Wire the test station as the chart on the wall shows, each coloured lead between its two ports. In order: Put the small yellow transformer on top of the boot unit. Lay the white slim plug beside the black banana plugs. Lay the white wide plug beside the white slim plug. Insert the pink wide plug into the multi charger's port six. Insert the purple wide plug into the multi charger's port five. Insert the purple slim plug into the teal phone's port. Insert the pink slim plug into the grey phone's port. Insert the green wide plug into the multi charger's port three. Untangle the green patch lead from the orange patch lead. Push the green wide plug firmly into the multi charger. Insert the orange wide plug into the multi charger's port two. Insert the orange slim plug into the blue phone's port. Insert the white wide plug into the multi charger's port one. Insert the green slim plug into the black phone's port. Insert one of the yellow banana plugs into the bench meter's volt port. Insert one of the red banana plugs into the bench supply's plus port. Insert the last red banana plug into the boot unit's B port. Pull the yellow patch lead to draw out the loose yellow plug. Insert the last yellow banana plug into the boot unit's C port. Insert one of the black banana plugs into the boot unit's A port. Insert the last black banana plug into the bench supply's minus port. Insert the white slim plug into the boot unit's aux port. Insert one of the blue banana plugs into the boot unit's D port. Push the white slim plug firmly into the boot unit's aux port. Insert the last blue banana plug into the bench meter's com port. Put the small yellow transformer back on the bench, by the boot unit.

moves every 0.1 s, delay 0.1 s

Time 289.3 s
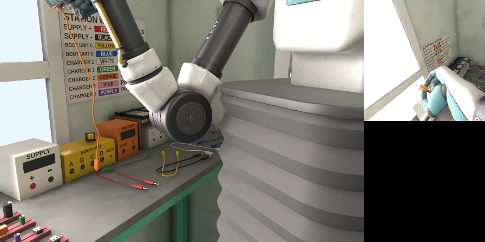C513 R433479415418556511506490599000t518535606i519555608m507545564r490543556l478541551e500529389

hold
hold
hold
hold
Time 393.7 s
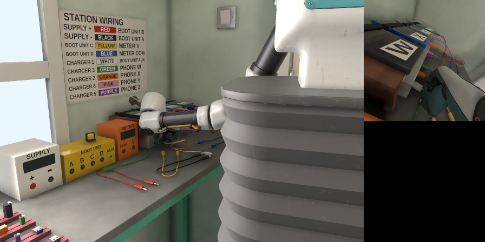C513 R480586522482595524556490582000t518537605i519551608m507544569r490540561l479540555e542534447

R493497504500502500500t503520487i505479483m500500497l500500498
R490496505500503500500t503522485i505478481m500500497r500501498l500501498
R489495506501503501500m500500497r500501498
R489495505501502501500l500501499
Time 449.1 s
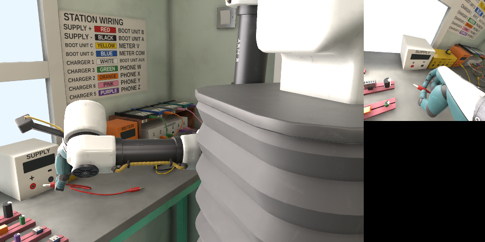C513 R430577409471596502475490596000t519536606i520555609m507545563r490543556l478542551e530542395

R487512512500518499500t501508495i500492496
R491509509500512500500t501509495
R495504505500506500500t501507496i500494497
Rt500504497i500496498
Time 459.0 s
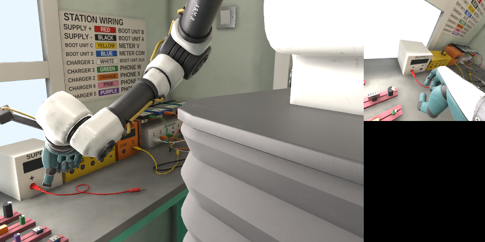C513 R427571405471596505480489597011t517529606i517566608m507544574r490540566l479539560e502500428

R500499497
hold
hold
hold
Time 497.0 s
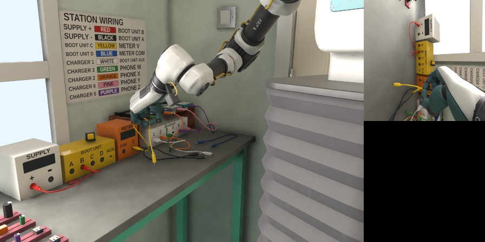C513 R476553464510583555401511501000t517538607i519551608m506545563r490543556l478542551e547503497

R497501492486521518500
R497502491485522518500
R497503490484522518500
R496503488484522517500
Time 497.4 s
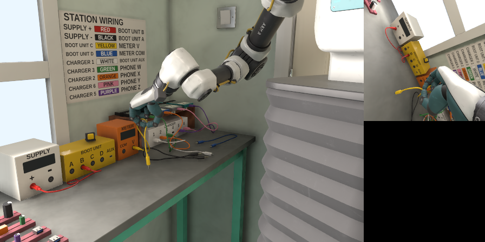C513 R474554460502593536405491530000t517538607i519551608m506545563r490543556l478542551e553509494

R496503488484521516500
R496505486483521515500
R496506486482521515500
R496507484483520513500
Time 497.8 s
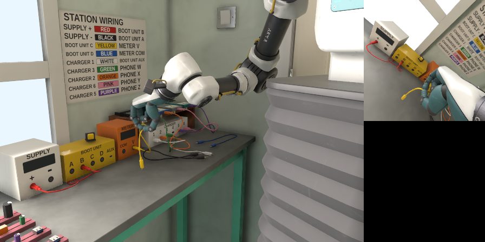C513 R472556456489598515421482559000t517538607i519551608m506545563r490543556l478542551e559518486

R496506484485518511500
R497505485488513507500
R498504488491508504500
R498502492
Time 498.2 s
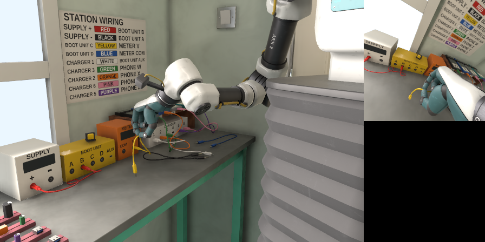C513 R471559449476597498440487579000t517538607i519551608m506545563r490543556l478542551e563527475

hold
hold
hold
R500499498500500500500
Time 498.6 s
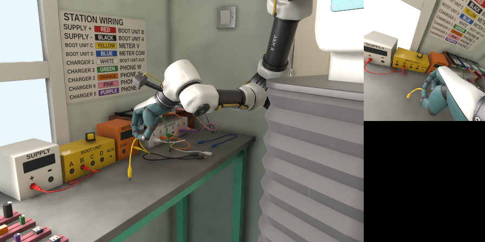C513 R470560448474597495443489581000t517538607i519551608m506545563r490543556l478542551e564529473

hold
hold
hold
R500498499
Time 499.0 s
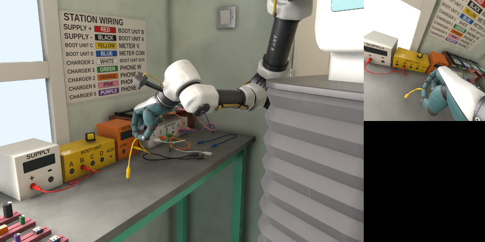C513 R470560447474597494443490581000t517538607i519551608m506545563r490543556l478542551e564529473

hold
hold
hold
R496499497500503501500
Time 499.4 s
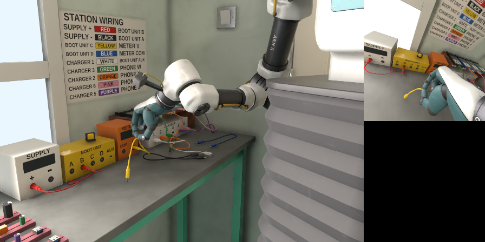C513 R470560448474597494443490581000t517538607i519551608m506545563r490543556l478542551e564528473

R492500497499506501500
R490506496499512502500
R492513497499515502500
R503521497499513502500
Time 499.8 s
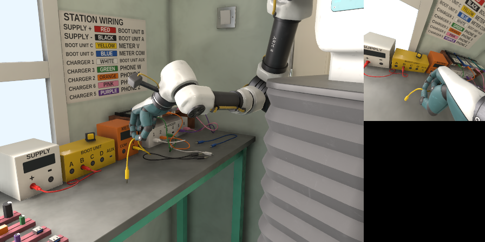C513 R468561447473596495449490586000t517538607i519551608m506545563r490543556l478542551e562532468

R513524499500508501500
R521526502500504500500
R522527503500503500500
R522528503500502500500
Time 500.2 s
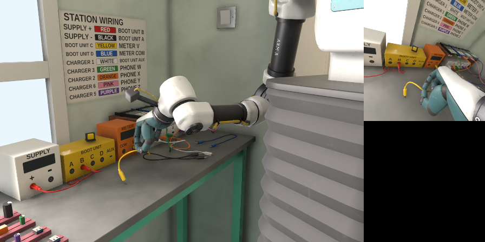C513 R471570447471596498461490592000t517538607i519551608m506545563r490543556l478542551e567535460

R521528503500502500500
R522528503
R521526502
R518524501
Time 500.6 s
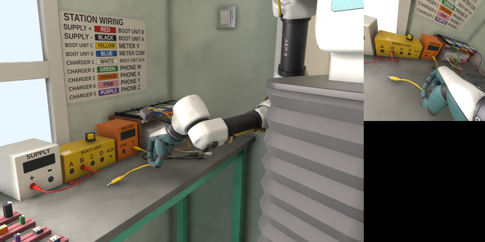C513 R479581449471596499464490593000t517538607i519551608m506545563r490543556l478542551e576535459

R514521501500498500500
R508516500
R504511500500498500500
R501505499
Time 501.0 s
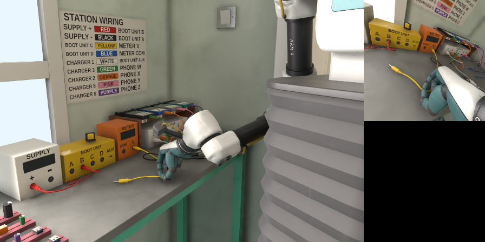C513 R485590450471596499462490592000t517538607i519551608m506545563r490543556l478542551e582534458

R501501499
hold
hold
Rt501505497i501496497m500500501r500500501
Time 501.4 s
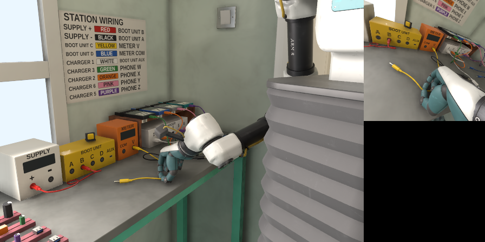C513 R486591450471596498461490592000t517539607i519551608m506545563r490543556l478542551e582534458

Rt501499499i500503499m500498503r500499502l501498502
R500501499t501493501i499511500m500500506r500499505l501498506
Rt500490500i498513500m500499506r500498505l501498507
Rt500489501l500499505
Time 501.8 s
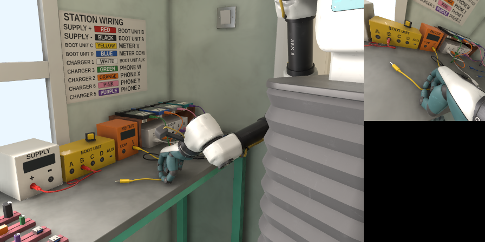C513 R486591450471596498461490592000t518537605i519558608m507544567r490542560l479540555e582534458

Rt499490502m500500506r500500502
Rt500492502r500500502l500500502
Rt500493502
R500499498r500500502
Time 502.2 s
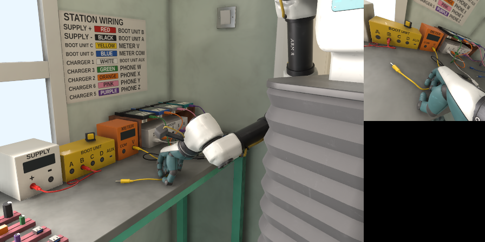C513 R486591450471596498461490592011t518529605i517565608m507544574r490541563l479539559e582534458

R500497498t499495502r500500502
R499494498
R498488498t499499501r500499501
R493483497501501500500t500503500r500499501
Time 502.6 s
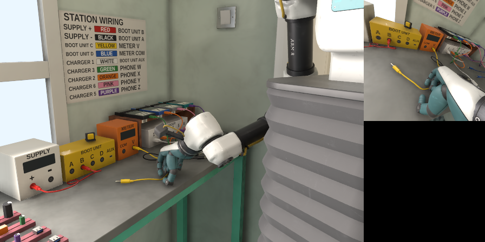C513 R486590450471596498461490592016t517524607i517565608m507544574r490541565l479539560e582534458

R486481496501504500500t500504500
R476483494500508500500
R465486493500511500500t500502500
R462490493500511500500
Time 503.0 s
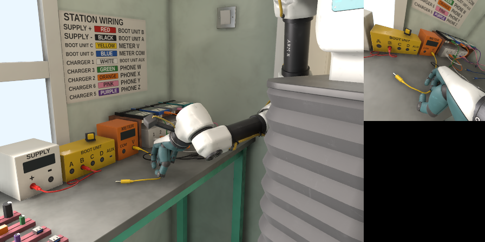C513 R479584448471596500468490594012t517528607i517565608m507544574r490540566l479539560e577535457

R464495494501510500500
R473498495501507500500
R481499496500504500500
R490499498500502500500
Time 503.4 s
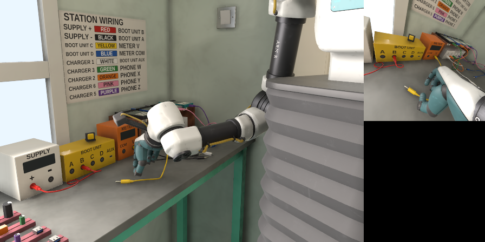C513 R467582446471596504479489597011t517529607i517565608m507544574r490540566l479539560e562539449

R496499499
hold
hold
hold
R495509495500507500500
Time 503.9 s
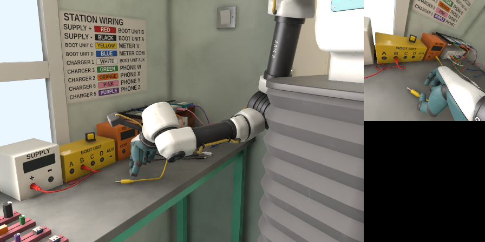C513 R465582446471596505480489597011t517529607i517565608m507544574r490540566l479539560e559539448

R490519492500512500500
R490522493500510500500
R495518497
R500511500500501500500
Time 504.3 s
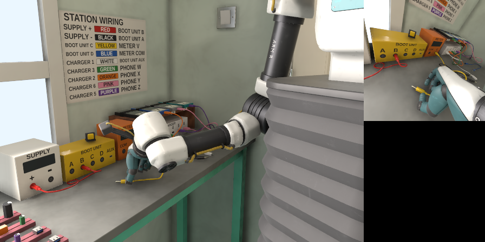C513 R462588444472596508491489599011t517529607i517565608m507544574r490540566l479539560e554540441

R501506500
hold
R501504501
R501503501t500503501i501495500
